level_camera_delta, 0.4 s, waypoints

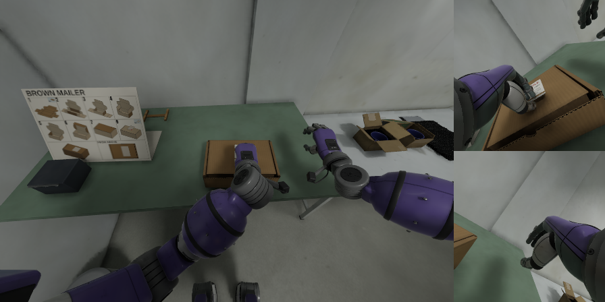R 302 414 396, 0 71 71, 1 -71 71, 36, tips 15 21 124, 21 73 126, 4 72 126, -13 74 122. L 70 441 315, 0 93 38, -1 38 -93, 9, tips 15 -34 124, 24 -57 125, 6 -59 125, -10 -41 63. Base. Head 0 51. Camera 1371, 0 77 63, 100 0 0

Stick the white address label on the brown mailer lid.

R500501500500500500501t500500500i500500500r500501500 L500504505472500500507t500503500i500495500m500496500r500500503 B500500500
